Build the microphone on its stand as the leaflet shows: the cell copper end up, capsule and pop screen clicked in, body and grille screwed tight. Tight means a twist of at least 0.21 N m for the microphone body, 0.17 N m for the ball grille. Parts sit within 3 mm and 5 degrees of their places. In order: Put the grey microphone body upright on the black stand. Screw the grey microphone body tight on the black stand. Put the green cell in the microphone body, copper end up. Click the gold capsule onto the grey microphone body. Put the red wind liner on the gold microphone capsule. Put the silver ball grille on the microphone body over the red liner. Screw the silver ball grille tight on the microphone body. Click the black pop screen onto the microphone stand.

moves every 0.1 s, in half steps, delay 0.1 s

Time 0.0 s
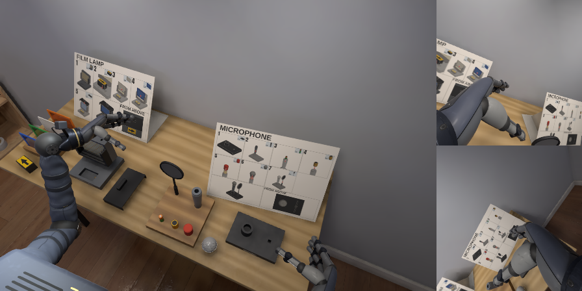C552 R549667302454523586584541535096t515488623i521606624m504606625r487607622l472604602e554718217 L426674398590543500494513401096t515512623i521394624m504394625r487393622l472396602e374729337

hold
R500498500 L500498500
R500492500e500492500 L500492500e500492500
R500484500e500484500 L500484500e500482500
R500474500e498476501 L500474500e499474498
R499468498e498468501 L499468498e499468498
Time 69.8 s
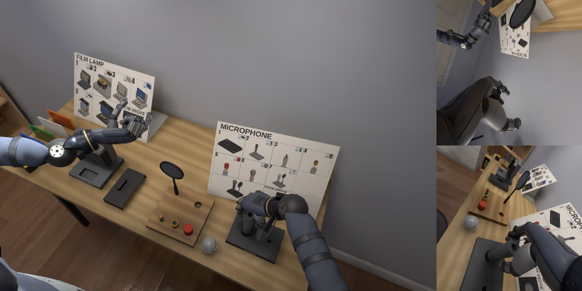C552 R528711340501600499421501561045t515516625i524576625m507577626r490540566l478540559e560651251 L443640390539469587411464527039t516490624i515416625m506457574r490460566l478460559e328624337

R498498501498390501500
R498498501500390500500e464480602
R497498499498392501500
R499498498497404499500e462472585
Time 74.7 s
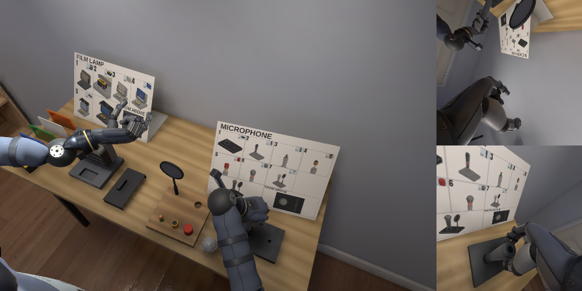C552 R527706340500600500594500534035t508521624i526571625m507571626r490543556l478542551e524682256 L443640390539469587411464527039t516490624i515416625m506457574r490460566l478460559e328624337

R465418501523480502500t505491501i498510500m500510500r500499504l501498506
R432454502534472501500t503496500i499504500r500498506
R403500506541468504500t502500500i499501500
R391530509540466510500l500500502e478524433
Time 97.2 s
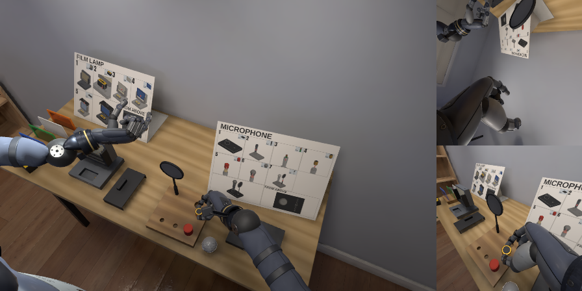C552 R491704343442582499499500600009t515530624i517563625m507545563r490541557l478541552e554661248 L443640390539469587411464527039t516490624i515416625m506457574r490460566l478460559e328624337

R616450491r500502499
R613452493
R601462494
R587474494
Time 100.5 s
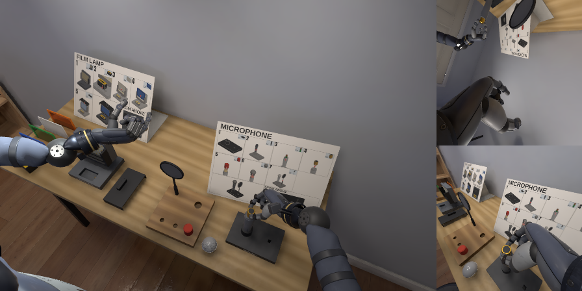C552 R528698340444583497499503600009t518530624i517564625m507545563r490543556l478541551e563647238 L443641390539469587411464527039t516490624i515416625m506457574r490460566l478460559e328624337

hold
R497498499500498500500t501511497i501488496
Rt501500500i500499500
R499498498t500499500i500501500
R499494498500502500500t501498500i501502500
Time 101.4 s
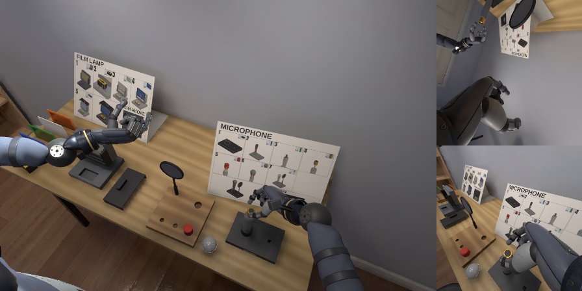C552 R527691340444583497499502600019t517523624i517571626m507544565r490542557l478541552e564645238 L443640390539469587411464527039t516490624i515416625m506457574r490460566l478460559e328624337

R396478501501500502500t498493500i499506499m500500506r500499503e498502518
R386492501t499497500m500500505r500500502l500500502
R383506500r500500502l501500502
R388518501i499500500r500500502
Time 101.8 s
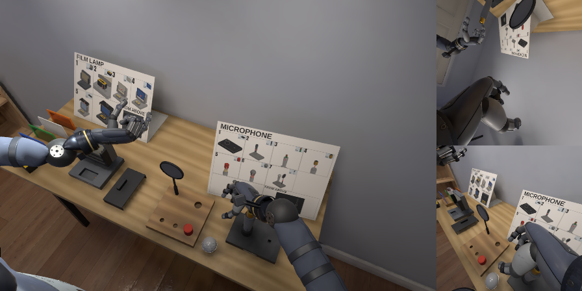C552 R500688340444583498499502600033t515513624i516580625m507543573r490541562l478539557e562648244 L443641390539469587411464527039t516490624i515416625m506457574r490460566l478460559e328624337

R397542500503500501500r500500502l501500502
R411566499r500500502l500500502
R432584499r500500502
R455592501r500500502
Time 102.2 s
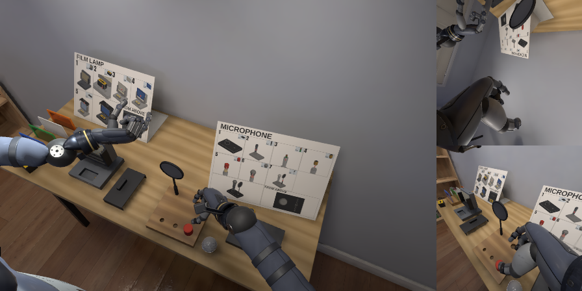C552 R481701340443582498499501600033t515513624i515580625m507543574r490541564l478539559e554660249 L443640390539469587411464527039t516490624i515416625m506457574r490460566l478460559e328623337

R473588499501500502500
R487576499r500499501
R496560498
R499542498
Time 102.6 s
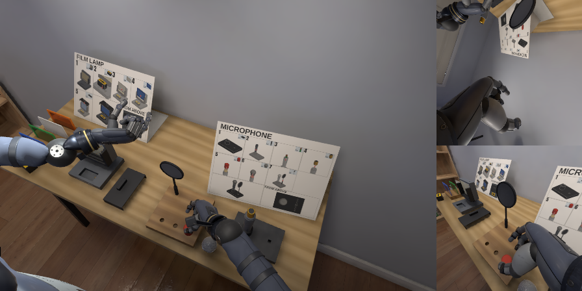C552 R477718340443582499498501600033t515513624i515580625m507543574r490540566l478539559e548667249 L443640390539469587411464527039t516490624i515416625m506457574r490460566l478460559e328623337

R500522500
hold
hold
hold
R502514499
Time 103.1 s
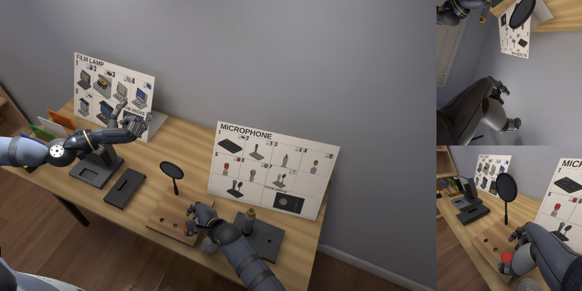C552 R477721340443582499499501600033t515513624i515580625m507543574r490540566l478539559e547668248 L443640390539469587411464527039t516490624i515416625m506457574r490460566l478460559e328623337

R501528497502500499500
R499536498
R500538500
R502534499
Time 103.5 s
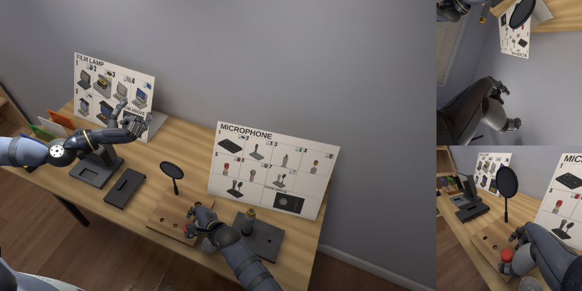C552 R477727340443582499499500600033t515513624i515580625m507543574r490540566l478539559e545670249 L443640390539469587411464527039t516490624i515416625m506457574r490460566l478460559e328623337

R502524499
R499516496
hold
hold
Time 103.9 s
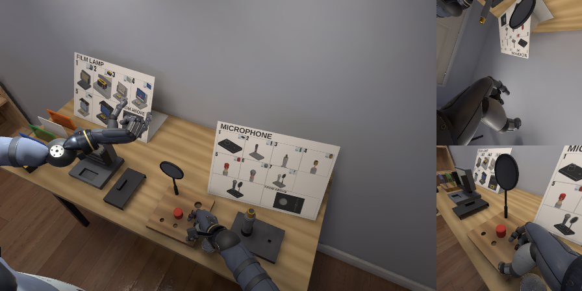C552 R477731339443582499499500600033t515513624i515580625m507543574r490540566l478539559e544670249 L443641390539469587411464527039t516490624i515416625m506457574r490460566l478460559e328624337

hold
R501476502e511490502
R498454504500504500500
R488452515500520500500
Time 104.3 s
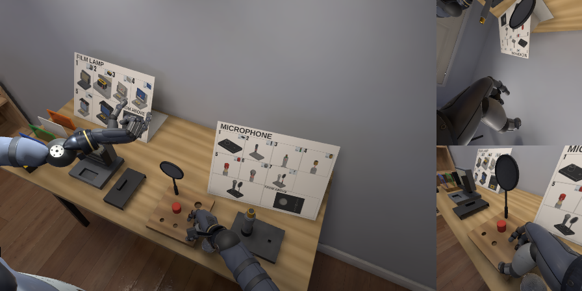C552 R477729339443582499499500600033t515513624i515580625m507543574r490540566l478539559e545670249 L443641390539469587411464527039t516490624i515416625m506457574r490460566l478460559e328624337

R475460528498540501500
R468472542501552502500
R467486552502554499500
R466496553500554500500
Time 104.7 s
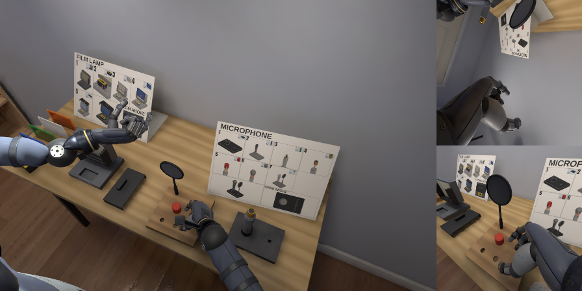C552 R472721347445582516528500596033t515513624i515580625m507543574r490540566l478539559e528683245 L443640389539469587411464527039t516490624i515416625m506457574r490460566l478460559e328624337

R466500551500552500500e377548516
R471502543500544500500e397530517
R478500531502532499500
R487500516502518499500
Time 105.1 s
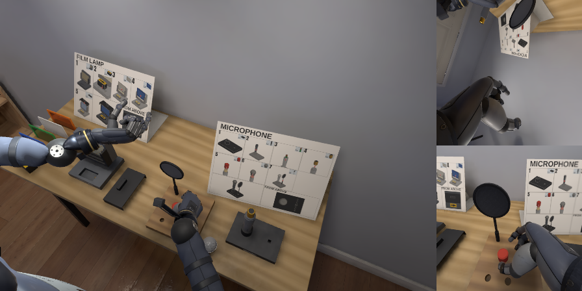C552 R467720357452582533557501582033t515513624i515580625m507543574r490540566l478539559e510689248 L443640390539469587411464527039t516490624i515416625m506457574r490460566l478460559e328624337

hold
hold
hold
R500516500
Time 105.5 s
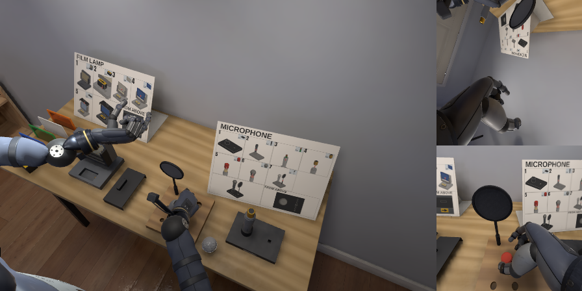C552 R465720359455582537563500577033t515513624i515580625m507543574r490540566l478539559e504690248 L443640390539469587411464527039t516490624i515416625m506457574r490460566l478460559e328623337

R500532500
R500538500
R501538502499500498500
R500534500
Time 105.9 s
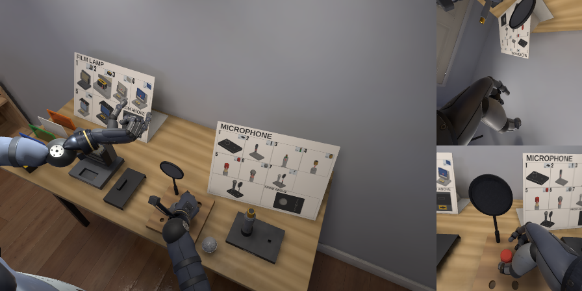C552 R465727359456582537563500577033t515513624i515580625m507543574r490540566l478539559e503690248 L443641390539469587411464527039t516490624i515416625m506457574r490460566l478460559e328623337

R500524500
R502514499
hold
R499500498
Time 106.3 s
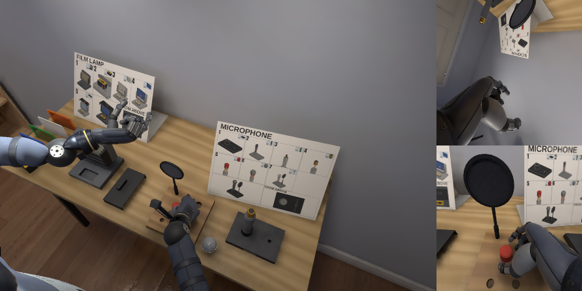C552 R465731359456582536563500577033t515513624i515580625m507543574r490540566l478539559e502691248 L443640390539469587411464527039t516490624i515416625m506457574r490460566l478460559e328623337

hold
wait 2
Rt499505500i500495500
R500500500500498500500
Rt500505500i500495500
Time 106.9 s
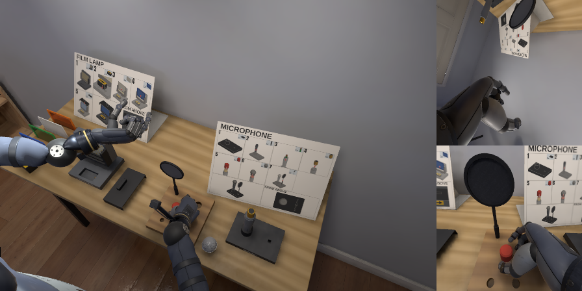C552 R465731359456582536563500578030t515515624i515577625m507543574r490540566l478539559e502691248 L443640390539469587411464527039t516490624i515416625m506457574r490460566l478460559e328623337

R503500501500500500500t500504500i500496500
Rt500504500i500496500
Rt500504500i500496500
Rt500504500i500496500
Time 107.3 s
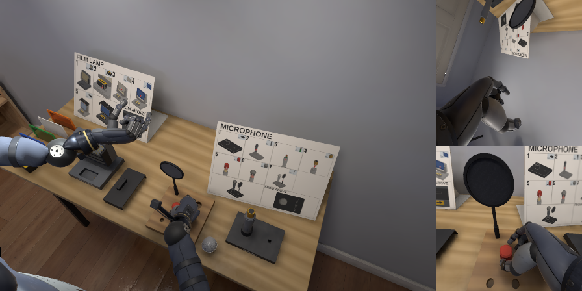C552 R465731359456582536563500578021t515521624i515572625m507543574r490540566l478539559e502691248 L443640390539469587411464527039t516490624i515416625m506457574r490460566l478460559e328623337

Rt500504500i500496500
Rt500504500i500496500
Rt500504500i500496500
Rt500502500i500498500
Rt500507498i501493498m500500499r500501498l501501499
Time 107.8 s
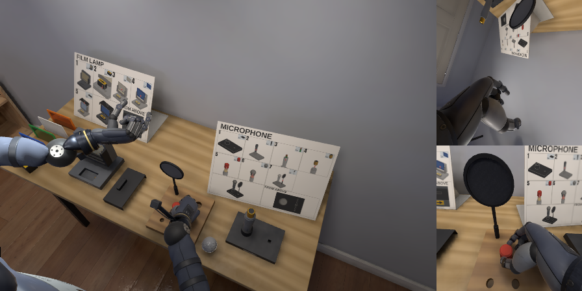C552 R465731359456582536563500578016t515525625i515568626m507543574r490540566l478539559e502691248 L443640390539469587411464527039t516490624i515416625m506457574r490460566l478460559e328623337

Rt501512497i502488497m500500497r500500497l501500497
Rt501514496i502487496r500500497l501500497
Rt501514497i502486497m500500497r500500497l501500497
Rm500500497r500500497
Rm500500497r500500497l500500498
R500496500i502486496m500500497r500500497l500500498
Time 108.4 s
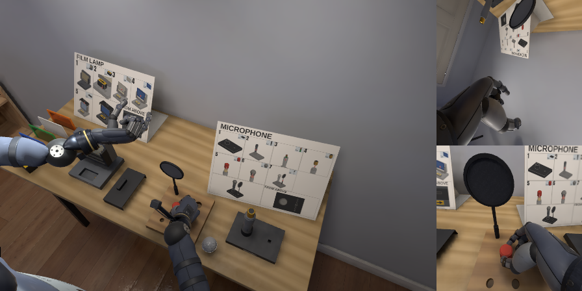C552 R465731359456582536563500578014t515526624i515567625m507543570r490540561l479539555e502691248 L443640390539469587411464527039t516490624i515416625m506457574r490460566l478460559e328623337

R507476500
R520452501m500500497r500501497l500501498e525496502
R549434502e549490506
R579428504i501487496m500500497e568484506
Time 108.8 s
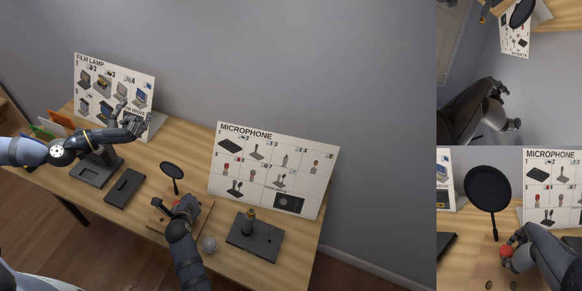C552 R468724360456582536563500578014t515526624i516567625m507544566r490541558l479540553e508690248 L443641390539469587411464527039t516490624i515416625m506457574r490460566l478460559e328624337

R597428506m500501498r499501499l500501499e577476505
R607430507e580470505
R608430504e582466501
R607432499m500501499r500502499l500501499e580462495
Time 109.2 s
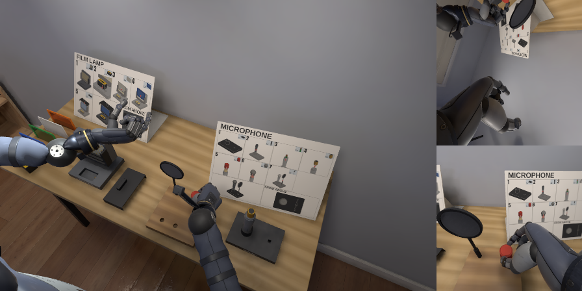C552 R490709361456582536563500578015t515526624i515567625m507544563r490541557l478541551e525684249 L443640390539469587411464527039t516490624i515416625m506457574r490460566l478460559e328624337

R606432486e577458486
R604432473e575456472
R594436453e573454455
R583442436e567452437
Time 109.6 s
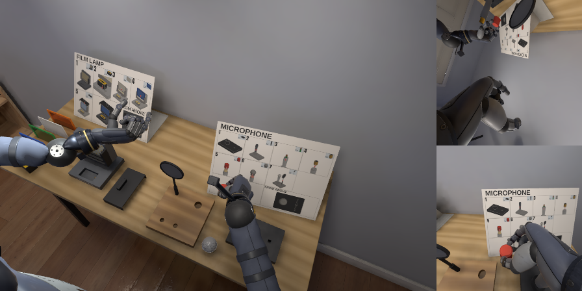C552 R510696358456582536563500578015t515526624i515567625m507545562r490543556l478542551e537677245 L443641390539469587411464527039t516490624i515416625m506457574r490460566l478460559e328624337

R566456429e556452428
R551470431
R535492448
R521510467
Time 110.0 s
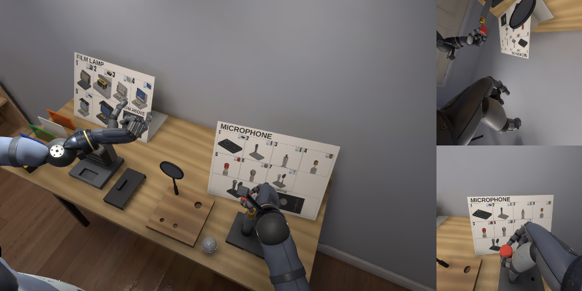C552 R525686344456582536563499578015t515526624i515567625m507545562r490543556l478542551e550666231 L443640390539469587411464527039t516490624i515416625m506457574r490460566l478460559e328624337

R511514483
hold
hold
hold
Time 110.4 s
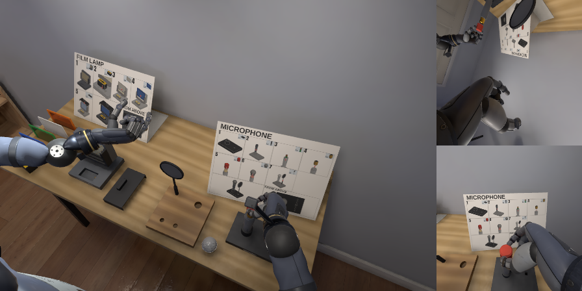C552 R528687339456582536563500578015t515526624i515567625m507545562r490543556l478542551e552664225 L443641390539469587411464527039t516490624i515416625m506457574r490460566l478460559e328624337

hold
R501504502
R501508502502500499500
R499510503
R500512500
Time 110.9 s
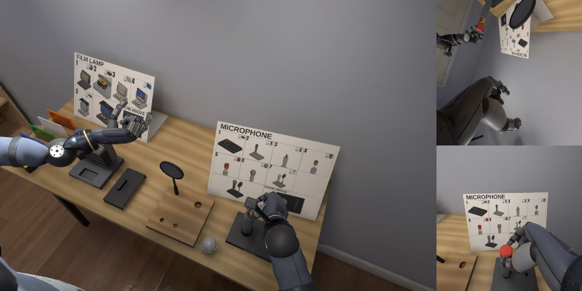C552 R529688339456582537563499578015t515526624i515567625m507545562r490543556l478542551e551664225 L443640390539469587411464527039t516490624i515416625m506457574r490460566l478460559e328624337

R499512498
R499512498
R500512500
R500512500
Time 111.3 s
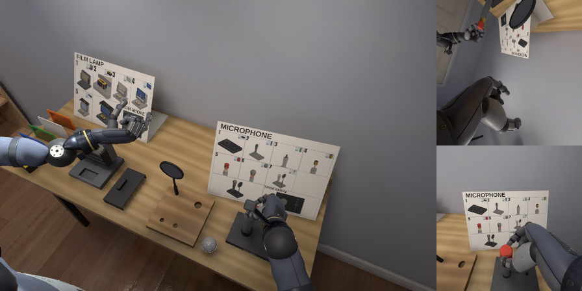C552 R528691339456582537563499578015t515526624i515567625m507545562r490543556l478542551e550665224 L443640390539469587411464527039t516490624i515416625m506457574r490460566l478460559e328624337

R500510500
R500510500
R500512500
R500512500
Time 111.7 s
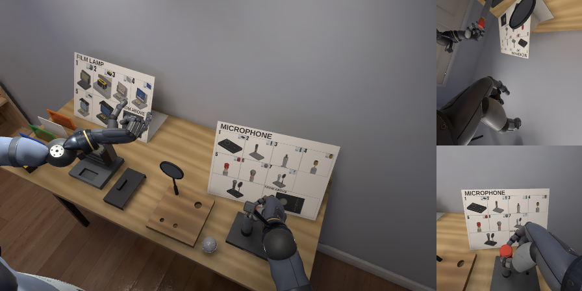C552 R528693340456582537563499578015t515526624i515567625m507545562r490543556l478542551e550666224 L443640390539469587411464527039t516490624i515416625m506457574r490460566l478460559e328624337

R500510500
R500510500
R499510498
hold
